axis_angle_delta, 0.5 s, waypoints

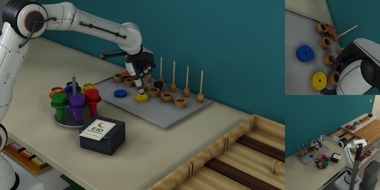R 760 30 74, 18 -18 -97, 72 69 1, 38, tips 22 26 176, 21 107 178, 9 62 105, -14 57 94, -30 56 84. Base. Camera -351 -1011 779, 66 61 -44, 68 -73 0

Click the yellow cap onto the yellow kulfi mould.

position: -0.1 0.1 -3.2; rotation: -0.65 -0.65 0.39 0.1; gripper: 4.0; thumb: 0.0 -0.2 0.0; index: 0.0 0.1 0.0; middle: 0.0 0.0 0.0; ring: 0.0 0.0 0.0; little: 0.0 0.0 0.0
base: 0.0 0.0 0.0
